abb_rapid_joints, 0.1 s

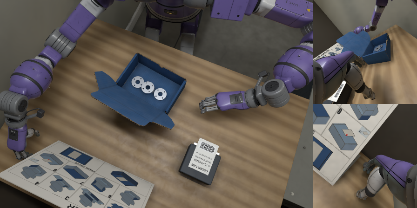R joints 70 41 -7 71 38 -73 1, 631 -447 850, 1 0 -100, 99 -14 1, 64, tips 15 7 124, 24 86 125, 6 86 126, -10 40 66. L joints 54 83 -32 119 126 -53 -64, 389 217 902, 5 -26 -97, -18 95 -26, 89, tips 15 5 124, 21 -99 125, 4 -99 125, -13 -99 122. Torso joints 369. Base. Camera 684 46 1792, -29 -5 -96, -15 99 -1
T_ROB_R: MoveAbsJ [70.2,40.7,-7.0,71.4,37.8,-73.2,0.5], vmax, fine, tool0;
T_ROB_R: g_MoveTo 63.6;
T_ROB_R: Set_thumb [14.9,7.3,124.3];
T_ROB_R: Set_index [23.8,85.9,125.1];
T_ROB_R: Set_middle [6.3,85.9,125.5];
T_ROB_R: Set_ring [-9.9,39.8,65.6];
T_ROB_L: MoveAbsJ [53.8,83.5,-32.4,119.4,125.6,-53.2,-63.9], vmax, fine, tool0;
T_ROB_L: g_MoveTo 89.2;
T_ROB_L: Set_thumb [14.7,5.2,124.1];
T_ROB_L: Set_index [21.0,-99.0,125.4];
T_ROB_L: Set_middle [3.7,-99.1,125.3];
T_ROB_L: Set_ring [-12.9,-99.4,121.6];
Set_torso [368.5];
Set_base [0.0,0.0,0.0];

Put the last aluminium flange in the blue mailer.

T_ROB_R: MoveAbsJ [70.2,40.7,-7.0,71.4,37.9,-73.1,0.5], vmax, fine, tool0;
T_ROB_R: g_MoveTo 63.4;
T_ROB_R: Set_thumb [15.4,7.6,124.3];
T_ROB_R: Set_index [23.8,85.2,125.1];
T_ROB_R: Set_middle [7.1,85.7,125.6];
T_ROB_L: MoveAbsJ [53.8,83.4,-32.4,119.4,125.5,-53.4,-63.8], vmax, fine, tool0;
T_ROB_L: g_MoveTo 89.1;
T_ROB_L: Set_thumb [14.7,5.5,124.1];
T_ROB_L: Set_index [20.9,-98.3,124.9];
T_ROB_L: Set_middle [3.7,-98.7,125.1];
T_ROB_L: Set_ring [-12.9,-99.6,121.6];
Set_base [7.9,-25.2,2.3];
